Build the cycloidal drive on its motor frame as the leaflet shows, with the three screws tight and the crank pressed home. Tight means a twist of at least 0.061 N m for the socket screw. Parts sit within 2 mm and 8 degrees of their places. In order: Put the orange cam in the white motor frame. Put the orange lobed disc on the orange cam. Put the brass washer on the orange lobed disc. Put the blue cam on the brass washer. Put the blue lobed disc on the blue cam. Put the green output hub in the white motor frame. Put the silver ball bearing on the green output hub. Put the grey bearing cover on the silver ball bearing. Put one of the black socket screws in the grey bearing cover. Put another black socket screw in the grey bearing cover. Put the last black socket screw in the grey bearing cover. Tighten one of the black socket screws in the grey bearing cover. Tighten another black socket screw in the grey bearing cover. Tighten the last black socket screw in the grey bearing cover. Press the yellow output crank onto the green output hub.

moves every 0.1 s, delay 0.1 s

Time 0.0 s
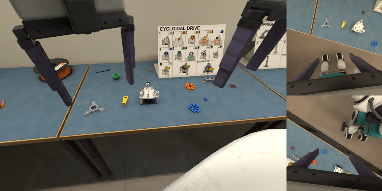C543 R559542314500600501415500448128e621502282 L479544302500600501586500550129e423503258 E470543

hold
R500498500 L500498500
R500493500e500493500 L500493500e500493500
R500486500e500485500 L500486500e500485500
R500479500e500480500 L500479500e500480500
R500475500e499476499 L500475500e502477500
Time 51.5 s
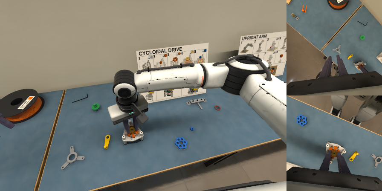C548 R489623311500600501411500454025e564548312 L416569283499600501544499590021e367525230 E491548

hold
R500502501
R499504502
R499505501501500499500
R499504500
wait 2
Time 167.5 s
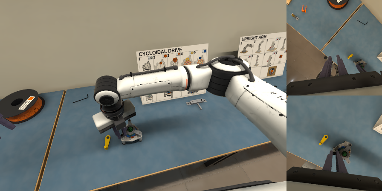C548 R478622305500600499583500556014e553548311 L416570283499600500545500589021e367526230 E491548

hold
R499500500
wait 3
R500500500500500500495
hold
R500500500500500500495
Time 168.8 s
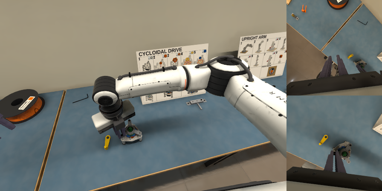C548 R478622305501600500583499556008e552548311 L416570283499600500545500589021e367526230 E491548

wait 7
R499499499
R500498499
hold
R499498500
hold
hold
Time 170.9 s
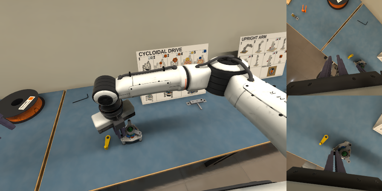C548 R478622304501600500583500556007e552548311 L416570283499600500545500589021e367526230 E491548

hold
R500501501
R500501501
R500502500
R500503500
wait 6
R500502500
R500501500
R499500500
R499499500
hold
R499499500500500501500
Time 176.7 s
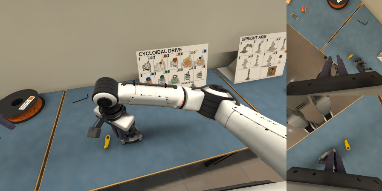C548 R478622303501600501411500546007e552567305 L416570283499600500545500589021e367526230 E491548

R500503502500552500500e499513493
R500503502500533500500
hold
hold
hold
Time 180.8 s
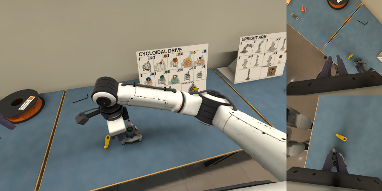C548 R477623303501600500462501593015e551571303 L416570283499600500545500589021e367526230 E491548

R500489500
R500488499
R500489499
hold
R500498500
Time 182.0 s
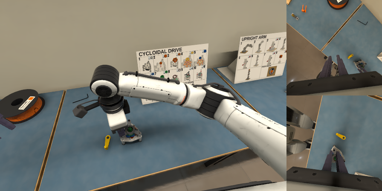C548 R480614304501600500460500592015e552567305 L416570283500600500545500589021e367526230 E491548

R549498528499480500500e553479507
R554502530499478500500e555489500
R556506530500477500500e553494494
R555507531500478500500e550494490
R555508532500478499500e545493488
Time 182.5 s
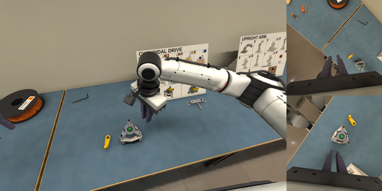C548 R508614320500600501428500569015e579558308 L416570283500600500545500589021e367526230 E491548

R555509533500478499500
R554509533500478500500
R554509531500477500500
R554508529500477499500
R554507529500478499500
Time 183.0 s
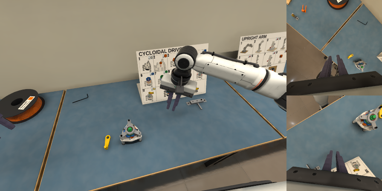C548 R538619338500600500406500534015e600555300 L416569283500600500545500589021e367526230 E491548

R555507530501478499500
R556507530501477500500
R556507530500477500500
R555508530500477499500
R552509530501477499500
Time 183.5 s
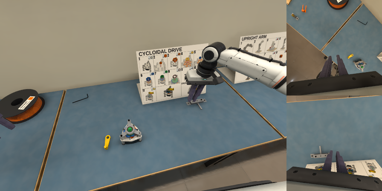C548 R565622353499600500400499497015e610552294 L416569283500600500545500589021e367526230 E491548

R549510529501477499500
R540513525501482499500
R529516519501489500500
R515515511501494499500
R504512505
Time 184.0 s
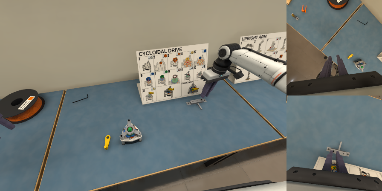C548 R590630367499600500407499463015e608553295 L416569283499600500545500589021e367526230 E491548

R499507502
hold
hold
hold
hold
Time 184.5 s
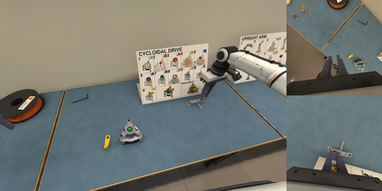C548 R590632368500600501408500461015e607554296 L416569283499600500545500589021e367526230 E491548

R499504500
R499509500
R498514500
R498515501
R498512501
R499508500
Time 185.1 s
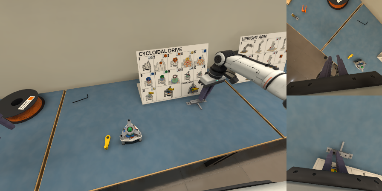C548 R589637368500600501408500461015e605556296 L416569283499600500545500589021e367526230 E491548

R500504500
hold
hold
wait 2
R500500501500500500494
R501500501
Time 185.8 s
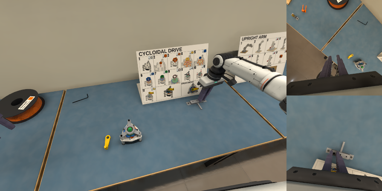C548 R589640368500600501408500461015e604557297 L416569283499600500545500589021e367526230 E491548

hold
hold
hold
R500500500500500500497
hold
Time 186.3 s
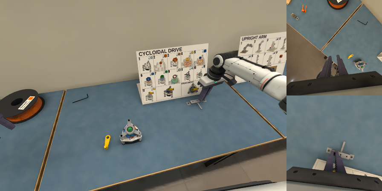C548 R589640369500600501408500461008e604557297 L416569283499600500545500589021e367526230 E491548

hold
R500492500e504493499
R499483499e507489499
R495470496e510487497
R489462493500496500500e511486495
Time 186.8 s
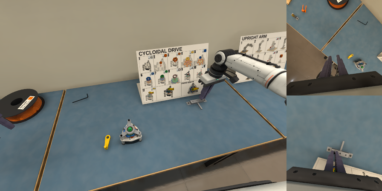C548 R589636369500600501408501461007e606555297 L416569283499600500545500589021e367526230 E491548

R483467490500480500500e510488495
R478480486499464500500e507492496
R473490482499456500500
R468494479499455500500
R466496476499456500500
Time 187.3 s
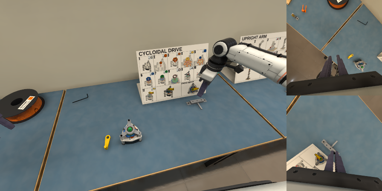C548 R577621361500600501441501419007e611550294 L416569283499600500545500589021e367526230 E491548

R466497476499456501500
R466497477500456501500
R466497477500456500500e498497502
R467497477499455500500
R467497477499455500500
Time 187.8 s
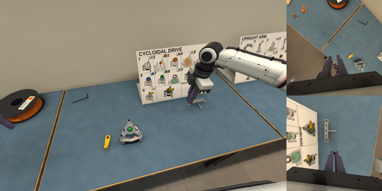C548 R559620349500600501521501402007e611550294 L416569283499600500545500589021e367526230 E491548

R467498477500456501500
R466497478500456501500
R466497479499456500500
R465496480499456500500e484497512
R466496479500456500500
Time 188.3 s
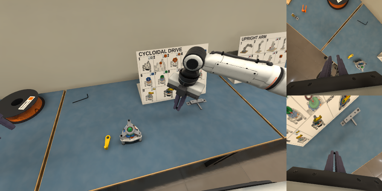C548 R540618336500600500587500451007e606550298 L416570283499600500545500589021e367526230 E491548

R466497478500455500500
R466498478500455500500
R466498479499456501500
R467498478499456501500
R467497478500456500500
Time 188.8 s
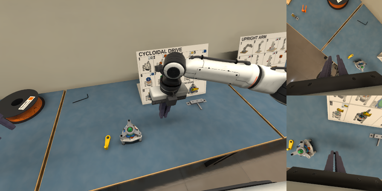C548 R521617324500600499595501532007e596550304 L416570283499600500545500589021e367526230 E491548

R466496478500456500500e473495512
R466496477500456500500
R469497478500457501500
R473498481500460501500
R478500485500468500500
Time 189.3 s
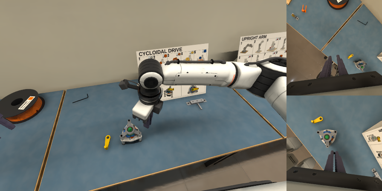C548 R504615312500600500540500592007e581548310 L416570283499600500545500589021e367526230 E491548

R483503488500478500500
R490506493499488500500
R495508496
R498506498500500501500
hold
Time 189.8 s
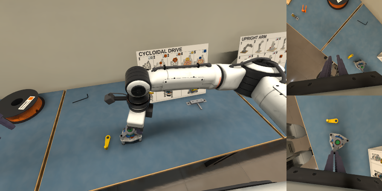C548 R497618307501600499512501599007e573549311 L416569283499600500545500589021e367526230 E491548

hold
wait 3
R500500501
R500501501
R500503501
R500504500
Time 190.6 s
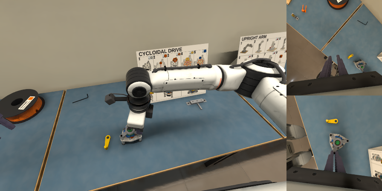C548 R497618307500600500513500599007e573550311 L416570283499600500545500589021e367526230 E491548

R499504500
R499504500
R500504500
R501504500
R501504500
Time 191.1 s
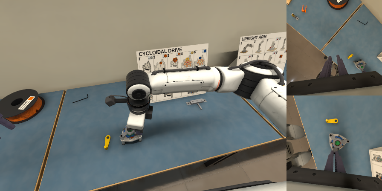C548 R497620307500600500513500599007e573551311 L416570283499600500545500589021e367526230 E491548

R500504500
R500503500
R500503500
R500503500
R500503501
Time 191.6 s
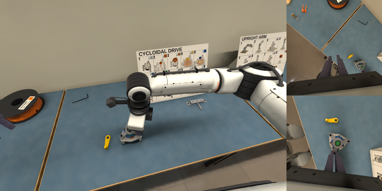C548 R497622307500600500513500599007e573552310 L416570283499600500545500589021e367526230 E491548

hold
hold
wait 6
R500501500500523500500
R499501500500546500500
R499501500500555500500
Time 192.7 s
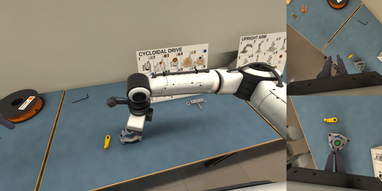C548 R497623307500600499526501597007e573553310 L416570283499600500545500589021e367526230 E491548

R499501499500556500500
R499501499500556500500
R498501499500556500500e497507498
R498501500500556500500
R498501500500556500500
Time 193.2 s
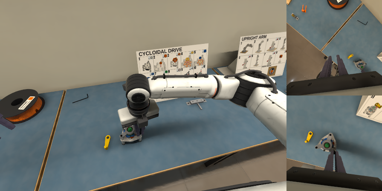C548 R497623307500600499593501538007e573557309 L416570283499600500545500589021e367526230 E491548

R498501500500556500500
R498501500500556500500
R498501500500556501500
R498501500500556501500
R499501500500555500500
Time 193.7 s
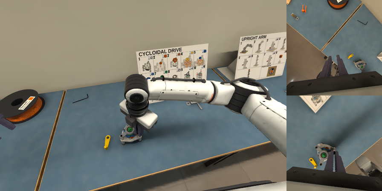C548 R497623308499600500572500431007e572564307 L416570283499600500545500589021e367526230 E491548

R499502500500555500500
R499502500500556501500e500505498
R499502501500556501500e501500500
R499502501499556501500e500502499
R500502500499556500500e501499500
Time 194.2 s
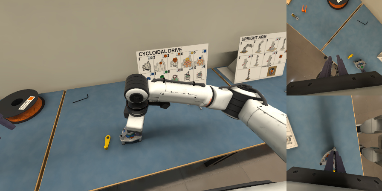C548 R497623308499600501487501401007e571567306 L416570283499600500545500589021e367526230 E491548

R500502500500556500500e500502499
R500502500500556500500e501499500
R500502500500556501500e501501500
R500502500500556501500e501504498
R500502500500556500500e501501499
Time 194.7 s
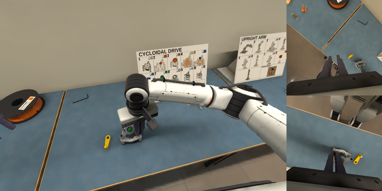C548 R498623308500600501404501471007e571567306 L416570283499600500545500589021e367526230 E491548

R500502500500555500500e500502499
R500502500500555501500e502500500
R500502499500556501500e502502499
R500502499500556501500e500507496
R500502500500552500500e498512494
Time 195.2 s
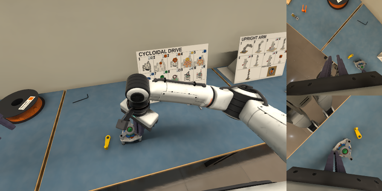C548 R498623307501600501426500567007e572568305 L416570283499600500545500589021e367526230 E491548

R500502500500533500500e498509496
hold
R499502500500502501500
hold
R500500500500500500500
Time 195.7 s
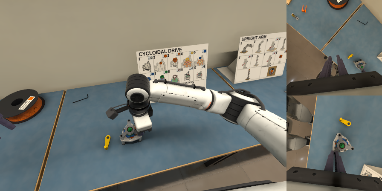C548 R497623307501600500468500595007e571571304 L416570283499600500545500589021e367526230 E491548

hold
hold
hold
R500500500500500500506
hold
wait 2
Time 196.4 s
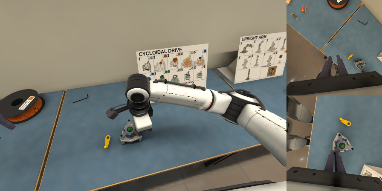C548 R498623307501600500468500595007e571571304 L416570283499600500545500589021e367526230 E491548

R500500500500498500500
R499500500500480500500
R499500501500457500500
R499499501500445500500
R499496500500442500500
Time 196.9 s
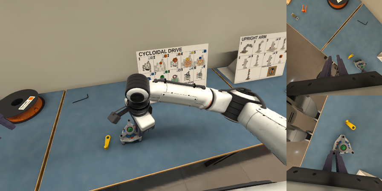C548 R497623307501600500440500580013e571569305 L416570283499600500545500589021e367526230 E491548

R499495499500441500500e501483507
R500496500500441500500e501483507
R500498500500441500500e501486505
R500499499500441500500e500488504
R500500500500441500500e500488504
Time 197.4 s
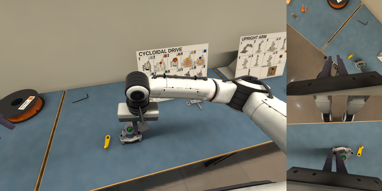C548 R498621307500600501400500493013e572561308 L416570283499600500545500589021e367526230 E491548

R500500500500441500500
R500500500500441499500
R500500499500441499500
R500500500500441500500
R500500500500441500500
